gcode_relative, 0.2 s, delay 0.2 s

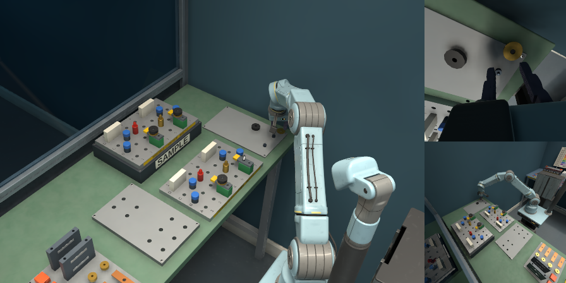R 471 -516 906, 10 -15 -98, -82 -58 1, 39. Base. Camera -135 824 2070, 42 -63 -66, -81 -58 4

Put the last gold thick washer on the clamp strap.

G91 G1 X-0.2 Y-2.5 Z-0.9 A-0.3 B0.2 C-0.4 S41.9
